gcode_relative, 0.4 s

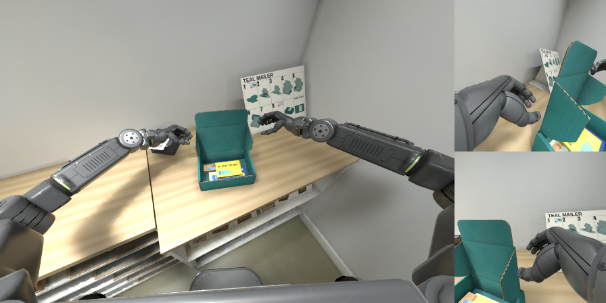R 580 -160 1077, 12 78 -62, 96 7 28, 37, tips 12 15 104, 18 64 105, 3 64 105, -11 65 102, -23 67 92. L 590 130 1018, -6 -82 -58, -97 19 -17, 17, tips 13 -23 104, 18 -54 105, 4 -52 105, -11 -52 102, -23 -54 92. Base. Head -3 48. Camera 133 -4 1445, 67 -3 -74, -5 -100 0

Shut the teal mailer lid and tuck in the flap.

T1 G91 G1 X-0.6 Y11.9 Z22.9 A-7.1 B-6.9 C-3.1 S36.8
T2 G91 G1 X7.6 Y4.2 Z-3.4 A5.8 B-4.3 C-6.6 S3.2
T2 M100 (thumb) 0.1 -5.4 0.1
T2 M100 (index) 0.0 6.1 0.1
T2 M100 (middle) 0.0 6.0 0.1
T2 M100 (ring) 0.0 6.5 0.1
T2 M100 (little) 0.0 6.0 0.0
